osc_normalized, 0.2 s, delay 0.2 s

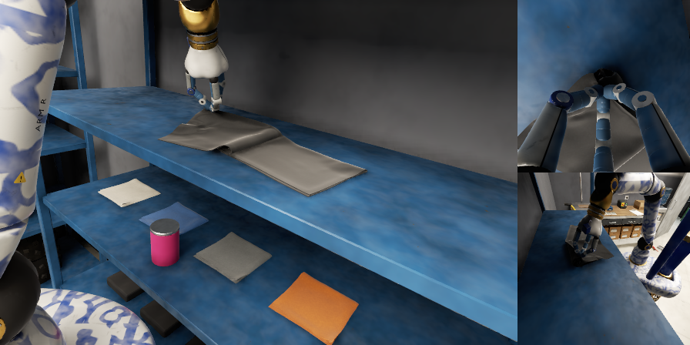R 294 469 1275, 14 41 -90, 98 -19 7, 0, tips 0 -8 146, 6 3 145, -6 3 145. Camera 295 -276 1424, 15 91 -39, 99 -13 10

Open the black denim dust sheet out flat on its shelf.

[0.000, -0.019, 0.003, 0.025, 0.036, -0.085, 0.38, 0.000, 0.000, 0.000, 0.000, 0.000, 0.000, 0.000, 0.000, 0.000]
